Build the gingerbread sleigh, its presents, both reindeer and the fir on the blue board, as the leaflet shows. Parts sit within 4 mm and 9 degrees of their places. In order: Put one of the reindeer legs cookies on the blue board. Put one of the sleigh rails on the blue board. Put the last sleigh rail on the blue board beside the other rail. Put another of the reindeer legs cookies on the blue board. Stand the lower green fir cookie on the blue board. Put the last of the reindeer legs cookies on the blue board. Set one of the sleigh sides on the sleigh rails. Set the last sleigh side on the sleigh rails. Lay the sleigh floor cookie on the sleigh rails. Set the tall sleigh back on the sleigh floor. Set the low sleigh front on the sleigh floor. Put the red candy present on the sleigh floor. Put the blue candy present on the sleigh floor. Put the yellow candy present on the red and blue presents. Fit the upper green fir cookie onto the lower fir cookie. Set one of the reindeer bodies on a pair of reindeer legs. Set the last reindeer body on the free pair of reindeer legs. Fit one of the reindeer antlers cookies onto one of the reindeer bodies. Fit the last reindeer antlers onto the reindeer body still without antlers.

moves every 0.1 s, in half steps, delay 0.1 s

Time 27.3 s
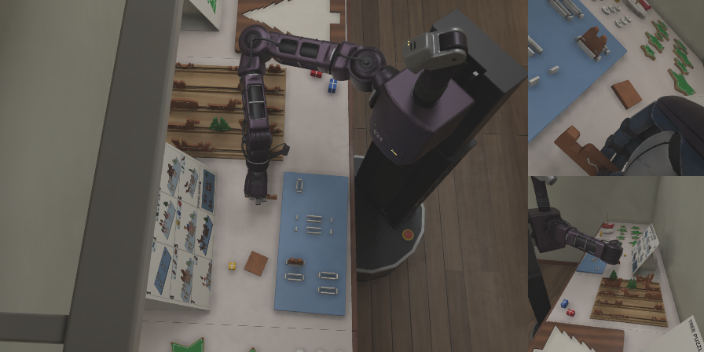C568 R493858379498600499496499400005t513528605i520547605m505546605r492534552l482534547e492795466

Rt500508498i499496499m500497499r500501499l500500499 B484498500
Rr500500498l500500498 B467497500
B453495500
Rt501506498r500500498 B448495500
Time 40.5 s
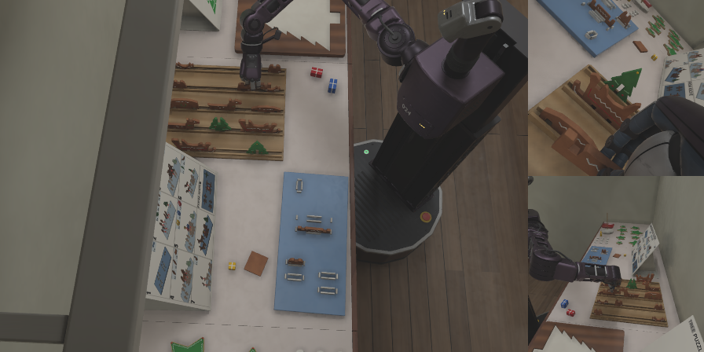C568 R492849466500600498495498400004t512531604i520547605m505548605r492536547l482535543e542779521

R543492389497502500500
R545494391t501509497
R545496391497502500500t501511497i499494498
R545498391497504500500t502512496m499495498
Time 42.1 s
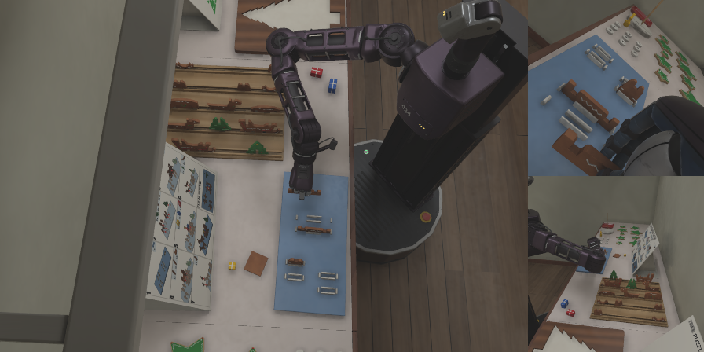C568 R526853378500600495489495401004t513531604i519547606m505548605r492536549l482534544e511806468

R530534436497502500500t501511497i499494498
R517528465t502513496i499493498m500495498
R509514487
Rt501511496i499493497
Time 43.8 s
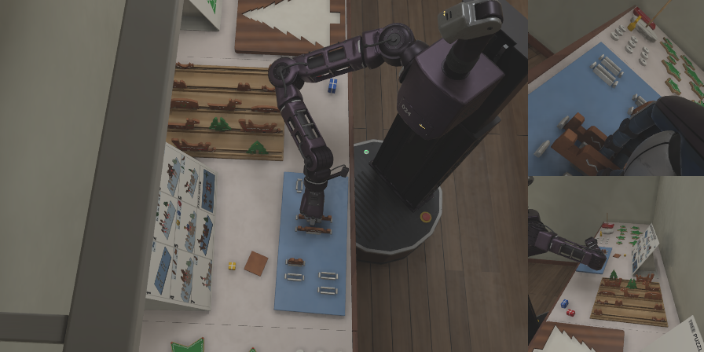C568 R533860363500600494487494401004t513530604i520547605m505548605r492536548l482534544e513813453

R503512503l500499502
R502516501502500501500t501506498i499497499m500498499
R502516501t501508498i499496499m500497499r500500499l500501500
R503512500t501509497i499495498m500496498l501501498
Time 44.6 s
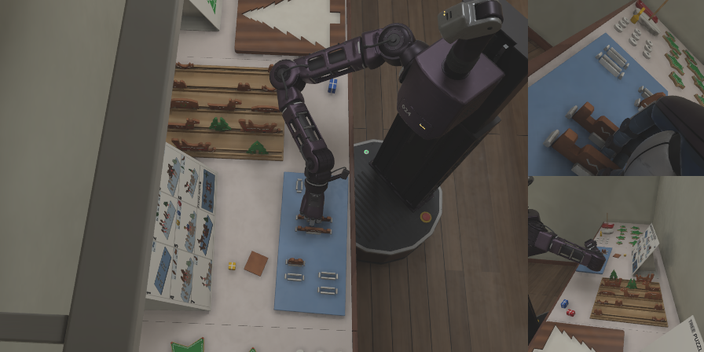C568 R533864364499600496486495401004t513531604i520547605m505548604r492535549l482534544e514815452

Rt500502500i500499500m500499500r500499500
Rt500499500i500501500m500501500r500499501l500500501
Rt500497500i500503500m500503500l500500501
Rt500495500i500505500m500505500
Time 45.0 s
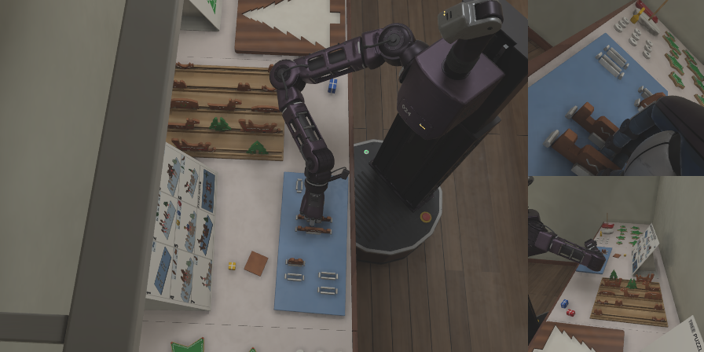C568 R533864364499600496486495401005t512530605i520547606m505548605r492535548l482534544e514815452

Rt500494500i500508499m500507500r500500502l500499503
Ri500506499m500504500l500499503
Ri500503500r499501504
R503494500r499500503l500500502
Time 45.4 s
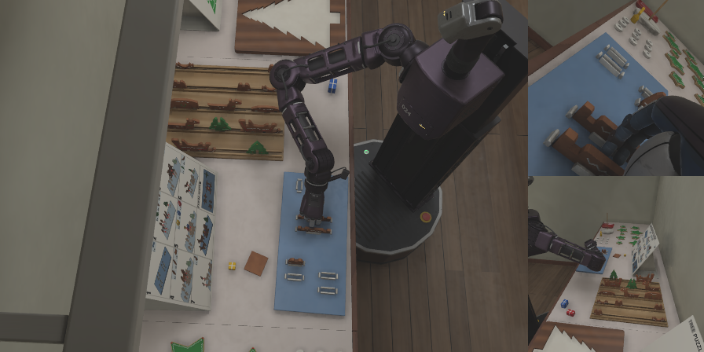C568 R533864364499600496486496401017t512524605i520554605m505555605r492534550l482534546e514815452

R503476500
R499456504r500500502
R495458530500500503500l500500501
R490468563502498504500l500500501
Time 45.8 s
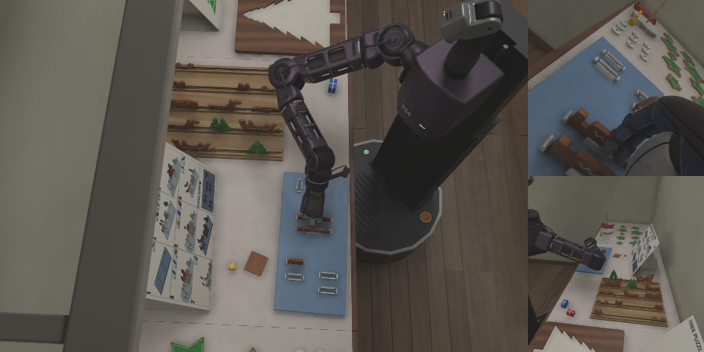C568 R533860364499600496486495401019t512523604i520555606m505555605r491534553l482534548e513813453

R485480590502498504500r500499501
R482484606502498507500
R481490613502496507500e512458617
R482490615502496507500e521450619
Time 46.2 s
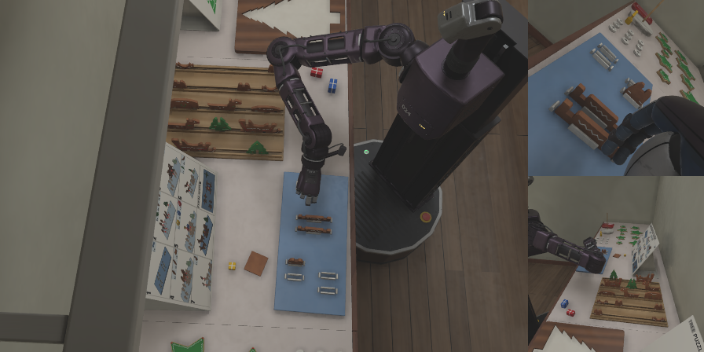C568 R529855381495600496487495401019t512523605i520555606m505555605r491534555l482534549e512808470

R481494613503496505500
R478496613503498505500
R476496612502498507500
R478496613502498507500
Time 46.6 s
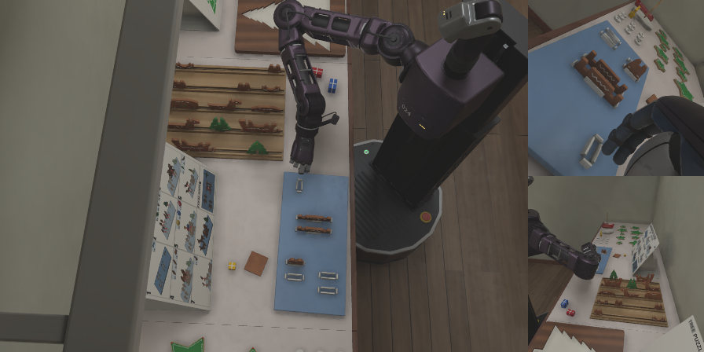C568 R525853405490599497490496401019t512523605i520555606m505555605r491534555l482534549e518798494

R479496615505496507500
R479496615503496505500
R479496612502498507500
R479496612502498507500
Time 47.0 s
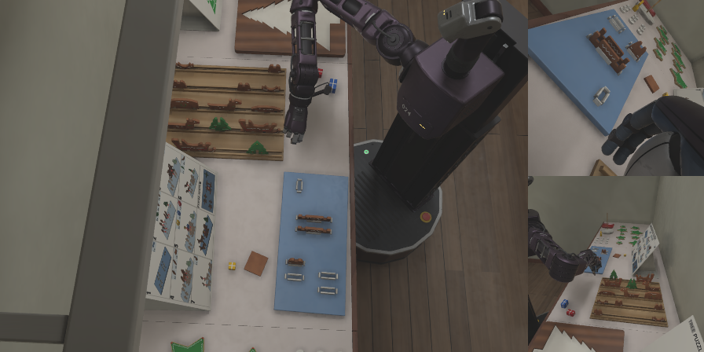C568 R520852429485599498492497400019t512523605i520555606m505555605r491534555l482534549e533785514

R481498610503496505500
R480500608502496507500e566436531
R478502608503498508500e563454525
R476500607503498508500e567482527
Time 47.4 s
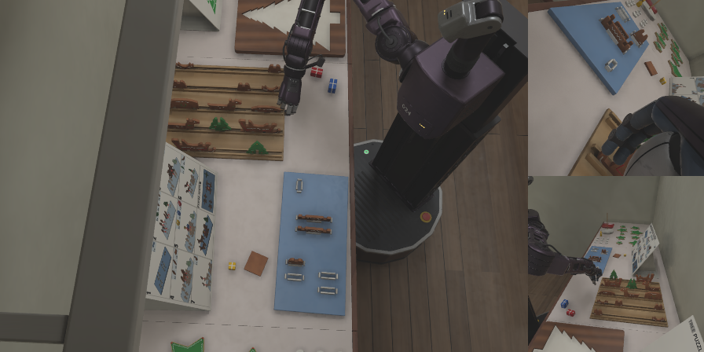C568 R515852452481598499494497400019t512523605i520555606m505555605r491534555l482534549e548771524

R478502608503496508500e573510529
R480504608502496507500e576530529
R481508610502496507500
R483512605
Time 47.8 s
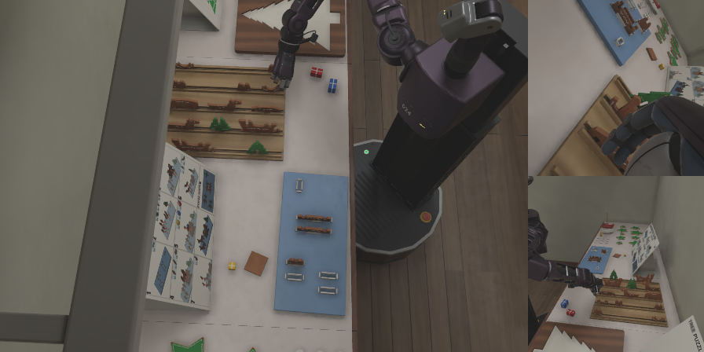C568 R510852475475597500495499400019t512523605i520555606m505555605r491534555l482534549e563771529

R484518579502498504500
R486522549
R493514520503498503500
hold
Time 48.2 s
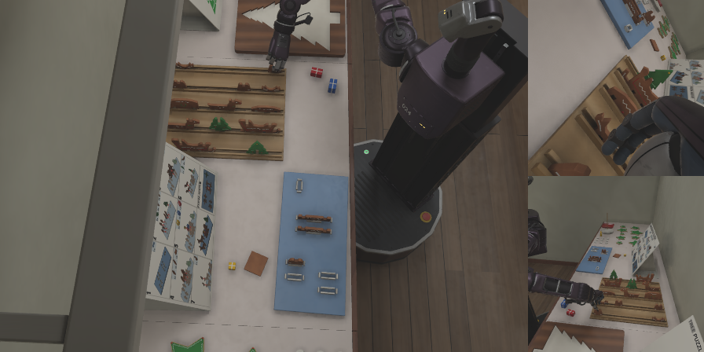C568 R507856493472596499497499400019t512523605i520555606m505555605r491534555l482534549e570778532

R501500498
hold
R498502499
R497514497
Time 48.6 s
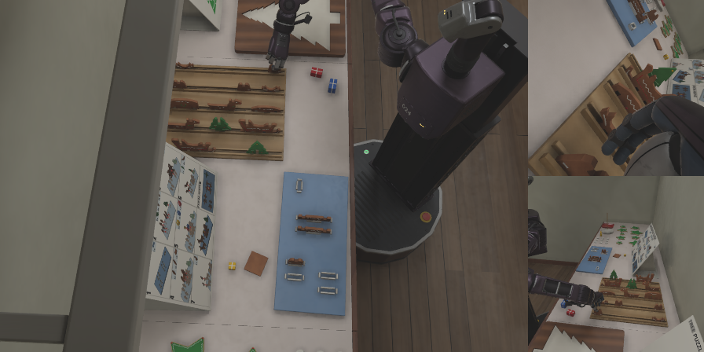C568 R507857493472596500498500400019t512523605i520555606m505555605r491534555l482534549e570778532

R496528499
R497534497
R498528496
R500516497
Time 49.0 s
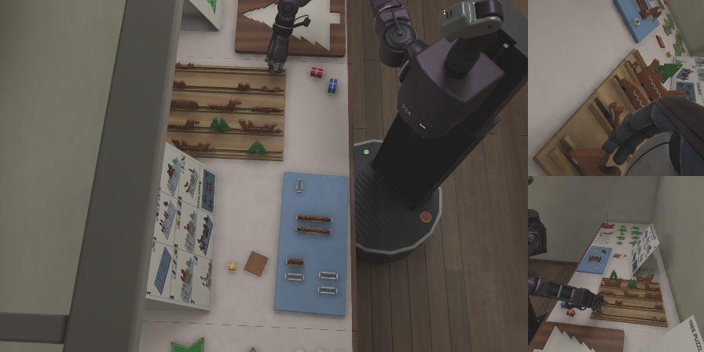C568 R506861494472596500498499400019t512523605i520555606m505555605r491534555l482534549e568780531

hold
hold
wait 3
R498498496
hold
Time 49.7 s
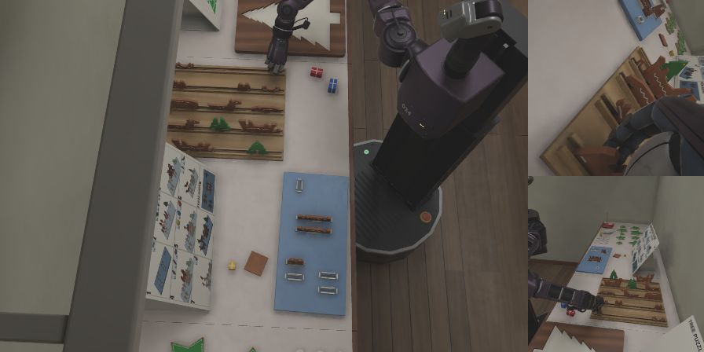C568 R506864494472596500498500400019t512523605i520555606m505555605r491534555l482534549e567781531

hold
hold
Rt500505500i500494500m500496501l501499501
hold
Rt500505500i500494500m500496500
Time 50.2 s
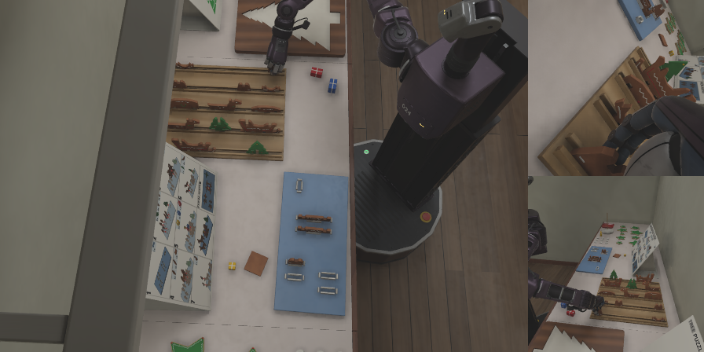C568 R506863493472596500498500400015t512525605i520552606m505553605r491534555l482533550e567781531

Rt500503500i500498500
Rt501505499i500496499m500497499
Rt500503500i500499500m500497500
R500492497t501506498i499495499m500497499
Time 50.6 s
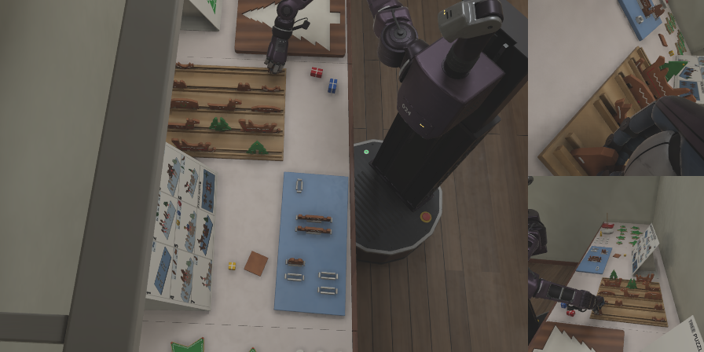C568 R506863493472596500498500400006t513530604i520548606m505549605r491534555l482533550e567781531

R501480496t501512496i498492498m500495498r500500498l500500498
R503464497t501514495i498491497m500494497
R501450498t501511496i499493497m500496498r500500497l501500498
R500454497t501510497l501500498
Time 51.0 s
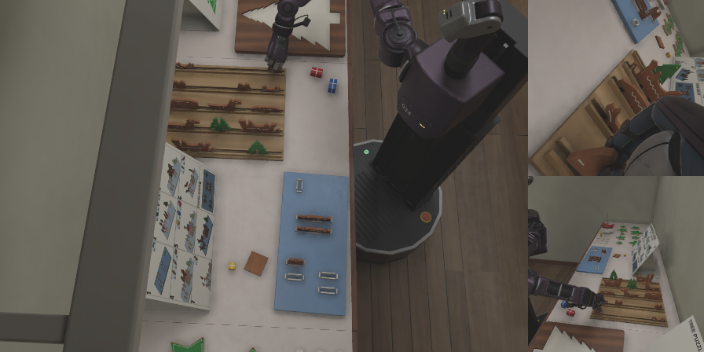C568 R506858493472596500498500400003t512531604i520547606m506548605r491534554l482533548e569779531

R500476497t501508498i499495498m499497499r500500498
Rt501507498r500500498l500500498
Ri499496499r500500498l500500498
Rt502506498m500498499r500500498
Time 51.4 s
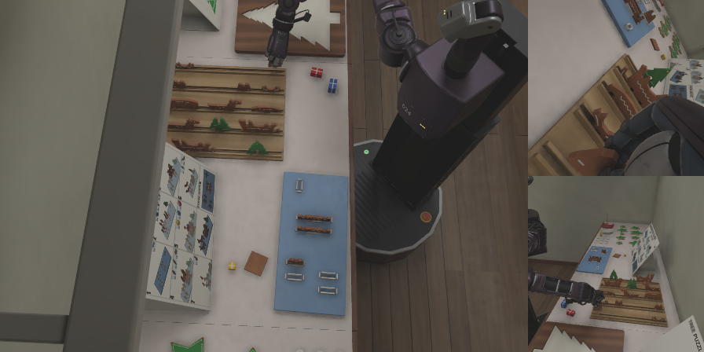C568 R506854493472596500498500400004t512531604i520547605m505548605r492533551l482533546e571777532

R503494481t501504499i500497499r500501499l500501499
R507488456500502500500t501503499m500499499
R513486427t501502499r500501501l500501501
R518490404500502500500i499498499m500499500
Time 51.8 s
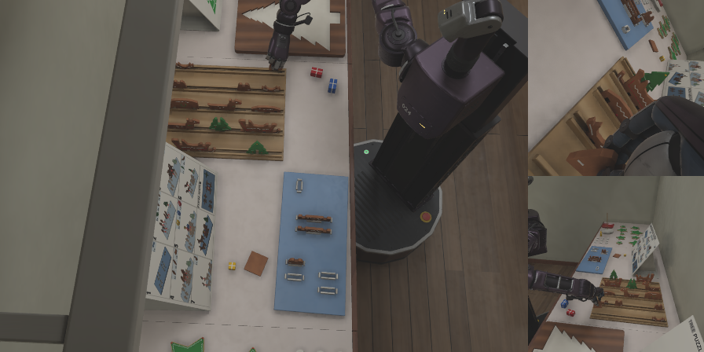C568 R507852488472596501497500400005t512530604i520547606m505549605r492534550l482534545e570776531

R520492392500502500500t501505499i499497499m500498500
R522494389t501509498i499496499m500497499
R523494395498502499500t502512496i499494498m500495498r500501498l500500499
R521494406t502510497l500500498e439492473
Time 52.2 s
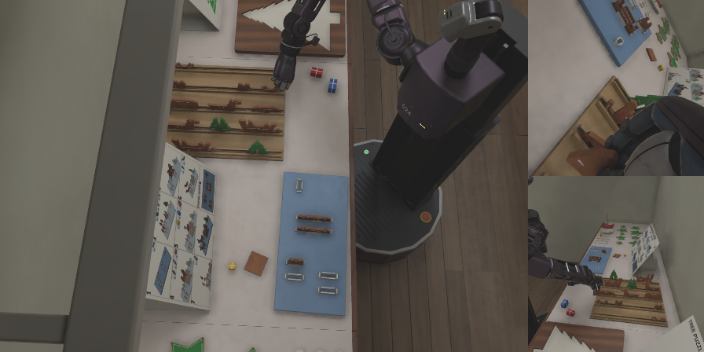C568 R511851467472596501496500400004t512531604i520547606m505548605r492534551l482534546e560768528

R518494412497502497500t501507498i499495499m500497499e460528489
R517496411497504500500t501505499i499496499m500498499r500501499
R520500401t501503499i499497499
R522500389499504502500t501503499m500499499r500500501l501500501
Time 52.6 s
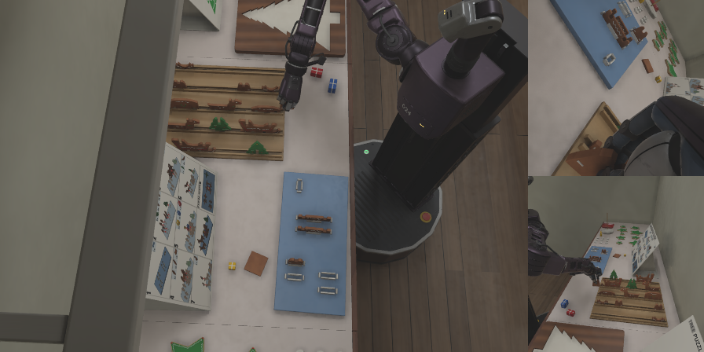C568 R515850449473596500494499400004t513530605i520547606m506548605r492536549l482534544e550772524

R522498384t501503499i500498499r500499502l501500502
R523498382500504500500t501502499r500499503l501499503
R525502383500504500500i500499499
R523502385499504502500t501503499i499498499r500499502
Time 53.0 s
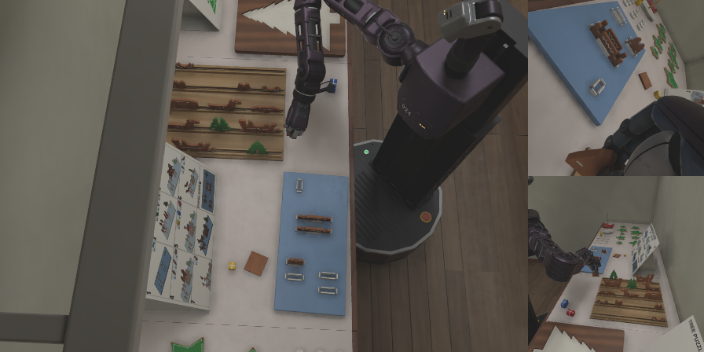C568 R520850425473596501492499400005t513529604i520547606m506548605r492535551l483533546e533785514

R525500386t501507498i499497499m499498499
R524500388498502499500t501511497i499495499m499496499r500500499l500501499
R522502389498502499500t502514496i499493498m499495498r500500498l500500498e448540377
R524504391499504502500e456528371
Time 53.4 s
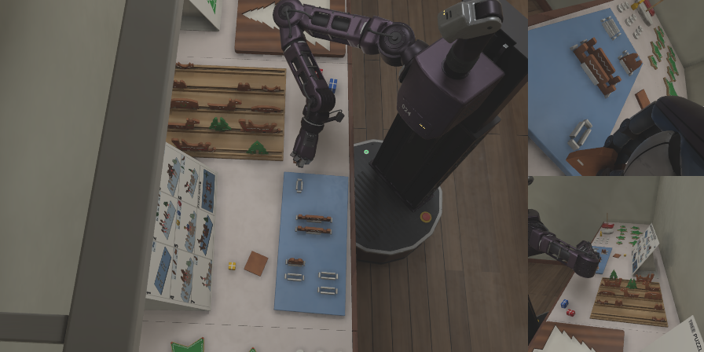C568 R524851402473596501490498401004t513531604i520547606m505548605r492534552l482533547e516797491

R522504392t501510497r500500498l500500498e469522375
R524504391499502502500t501507498i498495498m500497499r500500498e482524378
R525504392498502499500t501505498m500498499l500501499e493522383
R525502392498502499500t500504499i499496499r499501499
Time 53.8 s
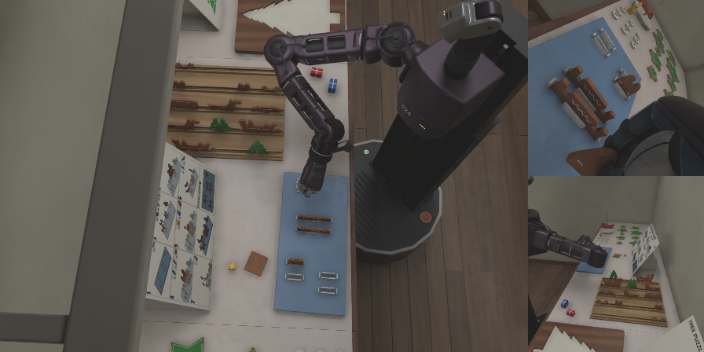C568 R528852380472596501488497401004t513531604i520547606m505548605r492534549l482533544e509802464

R525502392t500503499i499497499m500499500r499501501l500500501
R522504392499502502500t500503499i500498499r500500502l500500502
R521506394t501503499
R522506392497502500500t501502499r500499502l500500502e532506403
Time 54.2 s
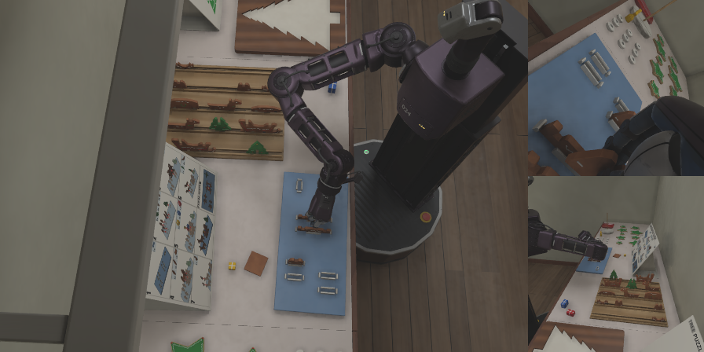C568 R533853358473596501486498401005t512530605i520547606m505549605r492535550l482534545e511806440

R524506388497502500500m500499499r500500502e539502401
R524508388497504500500t501504499e547502403
R526510388t501508498i499497499m500498499
R525514405t501511497i499495499m500496499r500501498l501500499
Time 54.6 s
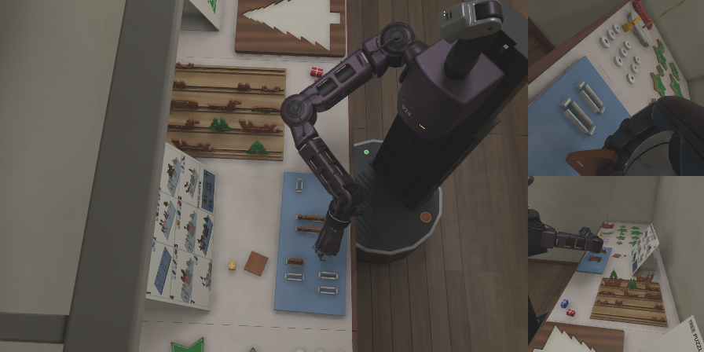C568 R537854335473596501484497401005t513529604i520547605m505548605r492534552l482534547e520807420

R518522431t501511496i498494498m500495498r500500498l501501498
R509520460t501509497r500500498
R503510484t501507498i499495498m500497498r500500498l500500498
Rt501505499i499496499m500498499l500500498
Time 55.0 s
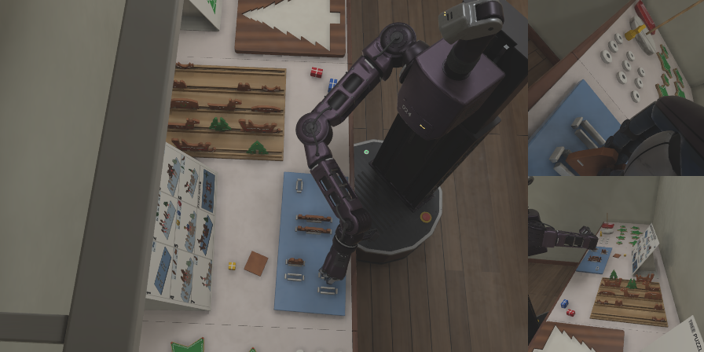C568 R541858322473596501484497401004t513531604i520546606m505548605r492535550l482535545e529808407

R502500501499502502500l500500499
Rt501505499i499497499
Rt500504499i500497499m500499500r500500501l500500501
Rt500503499i500498499l500499502
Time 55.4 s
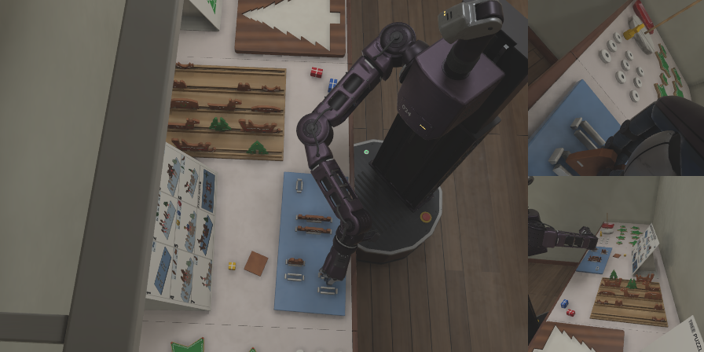C568 R541858321473596501483496402005t513530605i520547606m505548605r492535549l482534544e530809406

Rr500500502
Rt501502499m500499499r500500502l500499502
R503500503r500499502l500500502
Rr500499502
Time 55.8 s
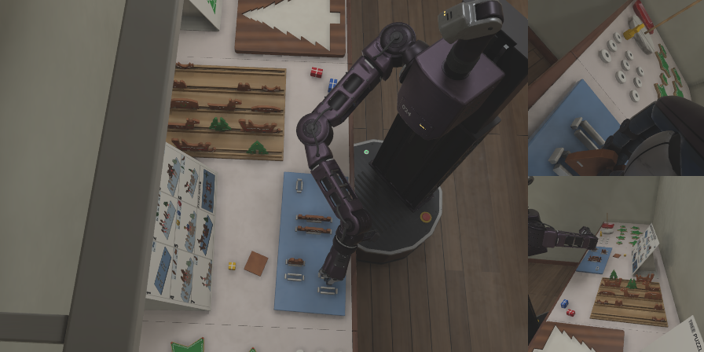C568 R540858322473596501483496402005t513529604i520547606m505548605r492535551l482533546e530809406

Rt501505498m500498499
R502498501t501509498i499496499m500497499r500501499l501500499
Rt501511497i499495498m500496498r500500498l501501498
Rt501513496i499493497m499495498
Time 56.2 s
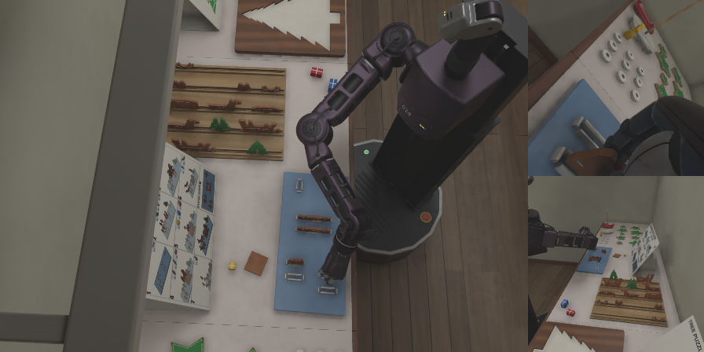C568 R541858322473596501483496402004t513530604i520547606m506548605r492534552l482534547e530809407

R500500500497500500500t501510497r500500498l500500498
R501502498494500500500t501508497i499495498m499496498r500500498l500500498
R501506498t501507498m500497499r500500498
R501512498496500499500t501506498i499496499r500501498
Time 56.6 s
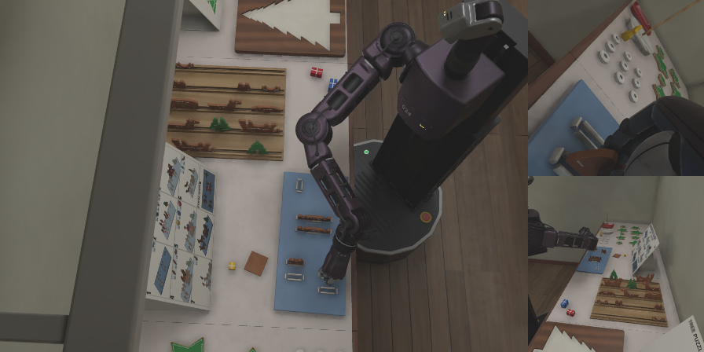C568 R540858322473596499483494402004t512530604i520546605m505548605r492534549l482534544e530809407

R501516498
R503516500
R503510500i499497499m500498499r499501500
Rt501505499r499500501l500500501
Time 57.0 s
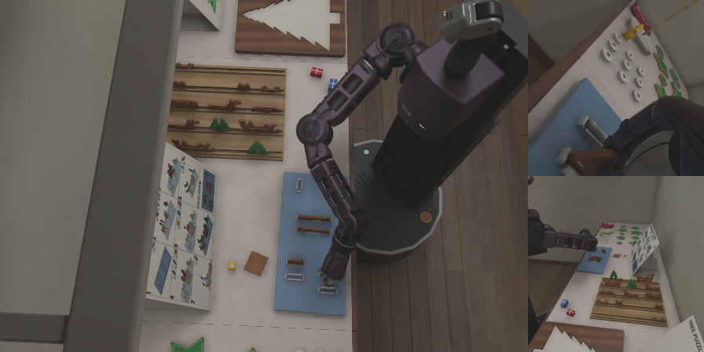C568 R541862321473596497483492402004t513530604i521546606m505548605r492535548l482534544e530811408

Rr500500502
Rt501504499l500500502
Rt501503499i499498499m500499499r500500501l500500501
Rt500501500i500499500m500499500r500500499l500500499
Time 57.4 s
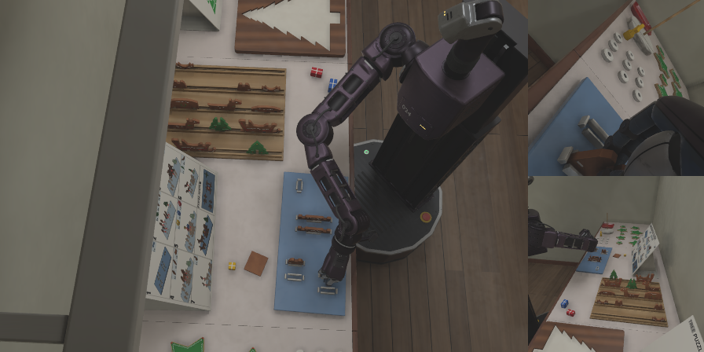C568 R540862321473596497483492402005t513530605i520546606m505548605r492535550l482534545e530812408

Rt500499500i500501500m500501500l500500499
Rt500497500i500503500m500503500
Rt500495500i500505500m500506500
Rt500494500i500509500m500506501r500500502l500500501
Rt500496500i500507500r500500503l500500502
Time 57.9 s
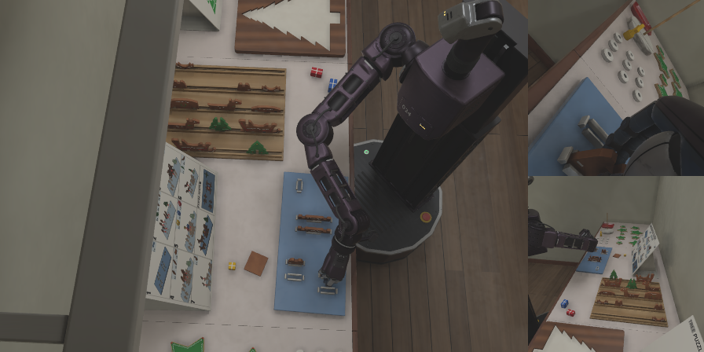C568 R540862321473596497483492402012t512526605i520550606m505552605r492535549l482534544e530812408

Ri500504500m500502500r500499503l501499504
Rr500500502
Rr500500502
R503494500r500500502l500499502
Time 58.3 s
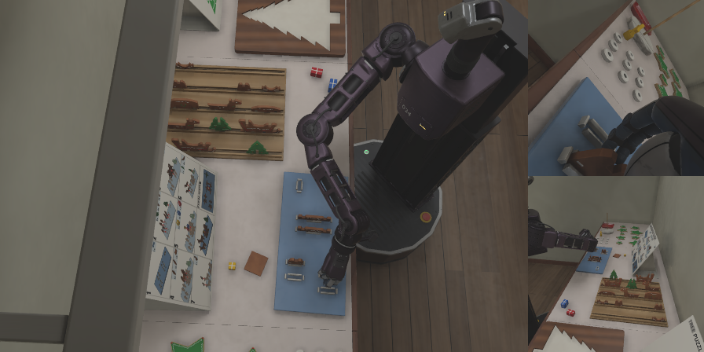C568 R540862321473596497483492402019t512523605i520556606m505555605r492534552l482533548e530812408

R503474500l500500501
R502454501r500500502l500500501
R496448510e479468506
R490456526t500501500r500500501
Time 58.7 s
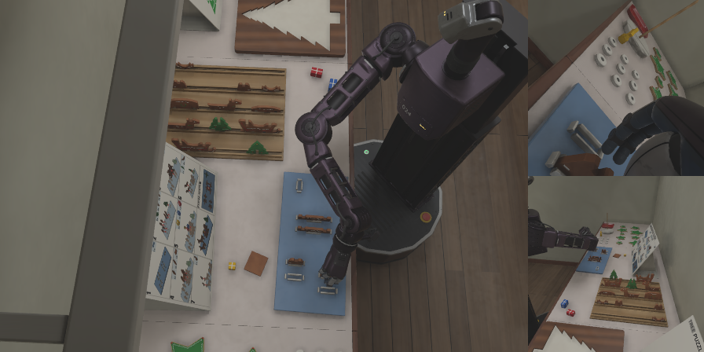C568 R541856321473596497483492402020t512523605i520556606m505555605r492534554l482533550e529810408

R477470557502498501500r500499501
R466480585503498500500
R463488600503498500500
R463492603503496500500e448492596
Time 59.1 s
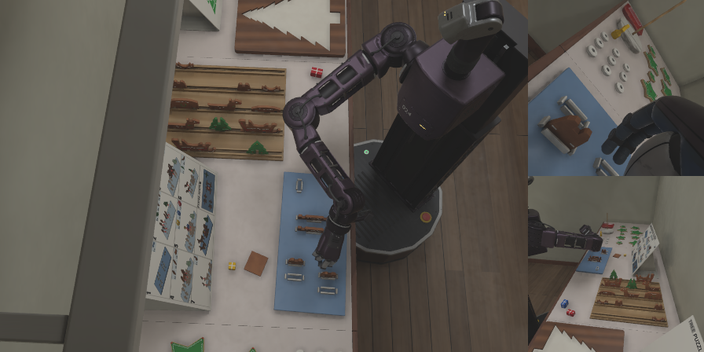C568 R535850334473596497484493402019t513524605i520556606m505555605r492534556l482533550e521806417

R464494602e456490599
R464494602503498500500e463488603
R463498603503498500500e470486607
R462500605503496500500e478484613
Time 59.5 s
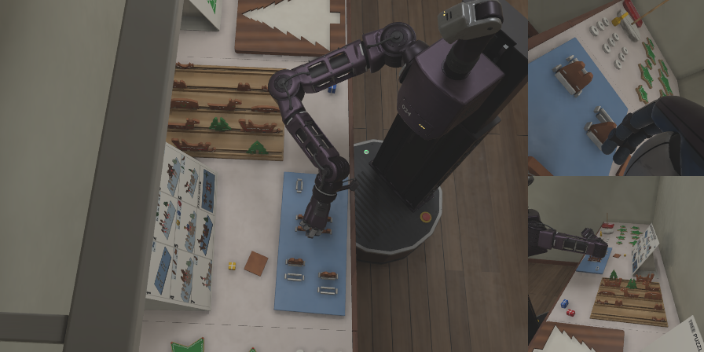C568 R527849355473596498486494401019t513524605i520556606m505555605r492533556l482533550e512804437

R460500606e487482616
R462500605503498500500e495480618
R463500603503498500500e505478616
R463498603503496500500e514472618
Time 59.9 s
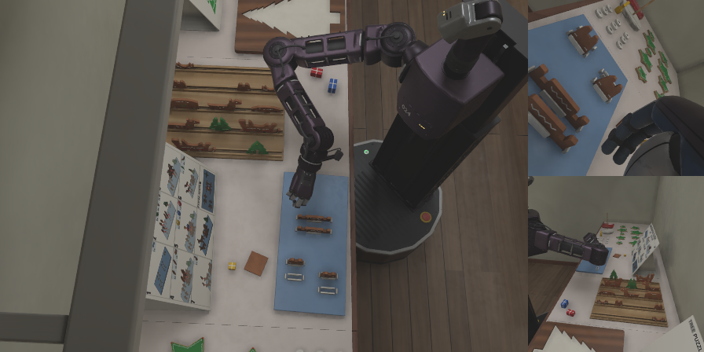C568 R519849377473596498488495401019t513524605i520556606m505555605r492533556l482533550e509801461

R465498604e524468616
R465496604502498501500
R463498603503498500500
R460500603503498500500
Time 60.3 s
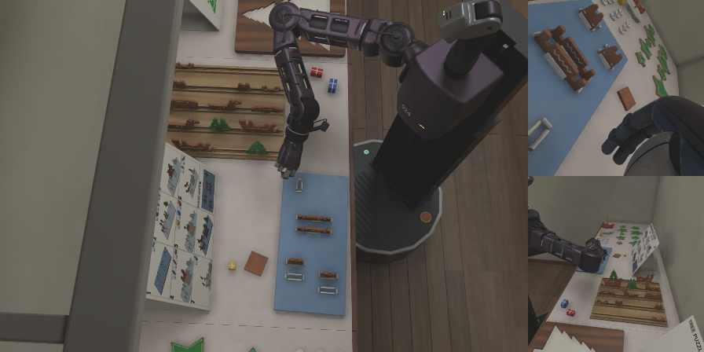C568 R511848399472596498490495401019t513524605i520556606m505555605r492533556l482533550e513795485

R460500603503498500500
R460500603502496501500
R459502602
R459504599503498500500
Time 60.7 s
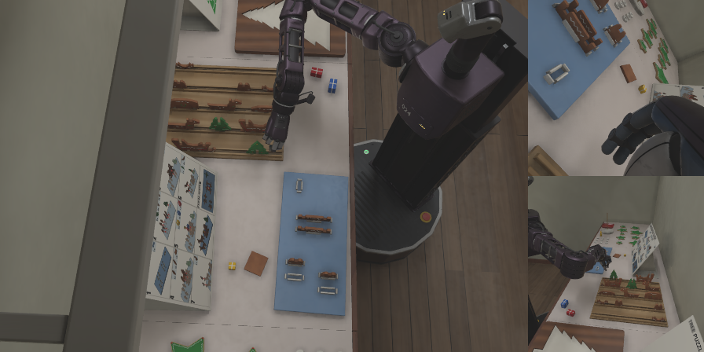C568 R503848421472596499493496400019t513524605i520556606m505555605r492533556l482533550e524788505

R461504599503498500500
R463504600503496500500
R463504603
R462506605503498500500
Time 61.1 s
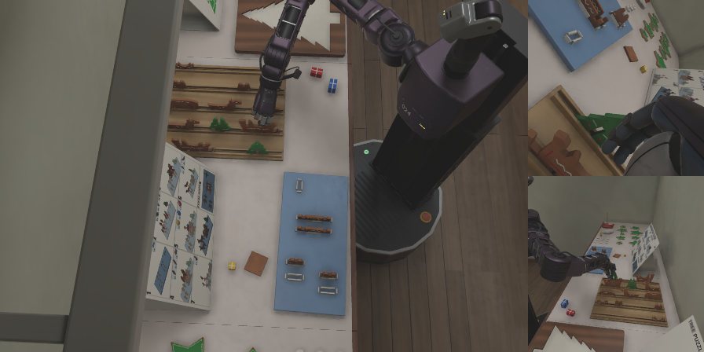C568 R494849442473596499494498400019t513524605i520556606m505555605r492533556l482533550e536783517

R462506602502496501500
R460510601502496501500e528500519
R460514595502496501500e519508511
R463518588e508510507
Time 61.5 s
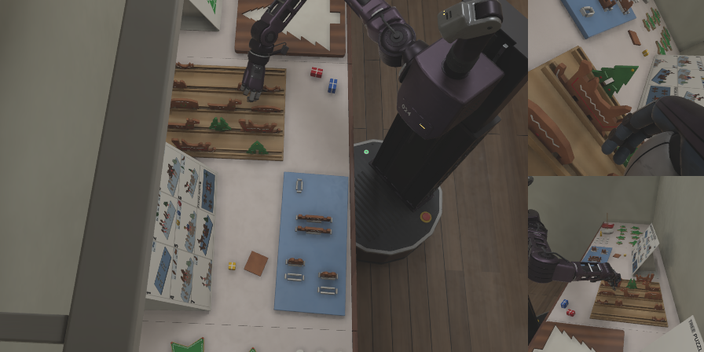C568 R486851463472596499496498400019t513524605i520556606m505555605r492533556l482533550e544780522

R472524566503498500500e497508500
R481528540
R492520515
R499508504502500501500
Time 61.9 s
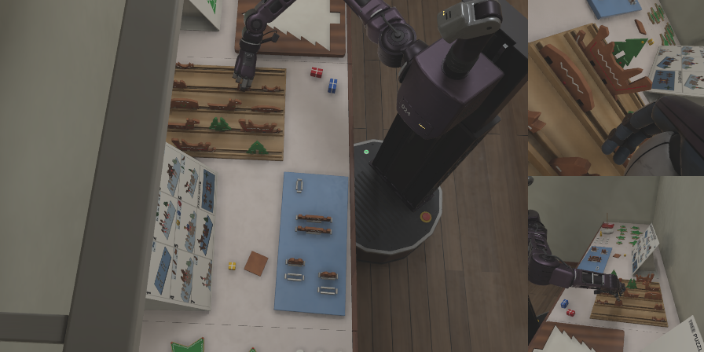C568 R481856476473596500497499400019t513524605i520555606m505555605r492533556l482533550e544782522

R501500498
hold
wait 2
R501498496
hold
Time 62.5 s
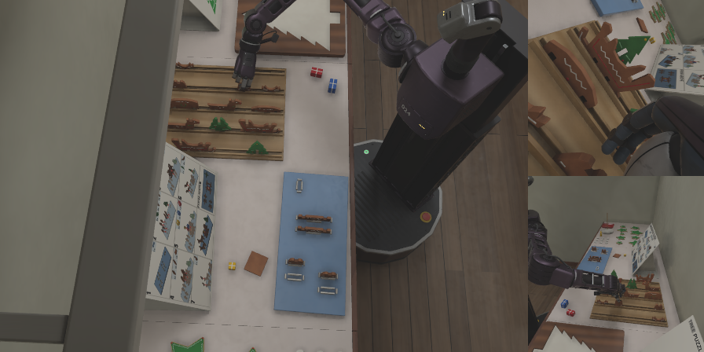C568 R481857476472596500497499400019t513524605i520556606m505555605r492533556l482533550e544782522

R501498496
hold
hold
hold
R500516500
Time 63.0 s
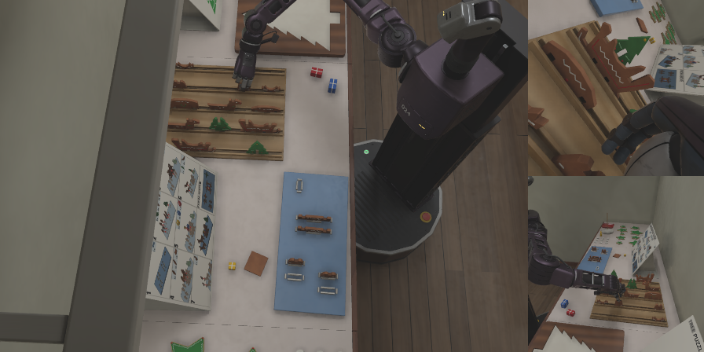C568 R481856476472596500497499400019t513524605i520556606m505555605r492533556l482533550e544782522

R499532502
R500536500
R501528498
R501516498
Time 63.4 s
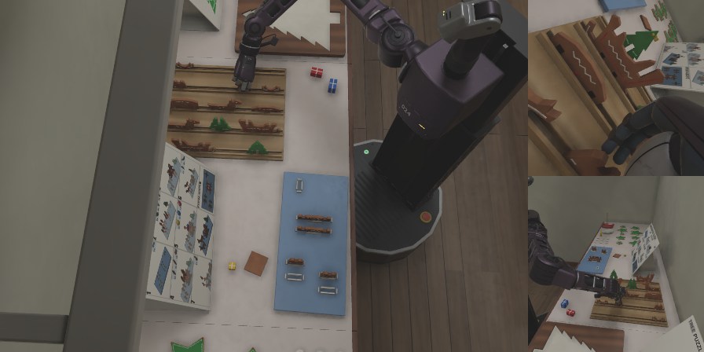C568 R480862476472596500497499400019t513524605i520556606m505555605r492533556l482533550e542783521

hold
hold
hold
Rt500505500i500494500m500495500
hold
